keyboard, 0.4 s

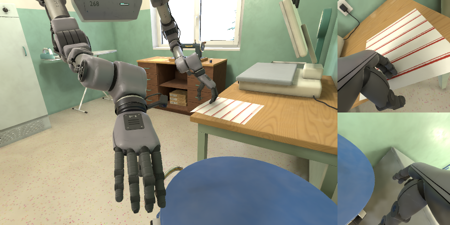R -51 263 287, -2 97 -25, 33 -23 -92, 96, tips 15 -12 123, 26 105 124, 5 106 125, -16 106 122, -40 102 103. L 191 357 1031, -12 99 6, -89 -13 44, 50, tips 15 -14 125, 23 -79 125, 5 -79 125, -14 -80 122, -35 -80 110. Base. Camera 1136, -2 38 92, 100 4 0

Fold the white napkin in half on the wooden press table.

L> a4 r1 w2 x1
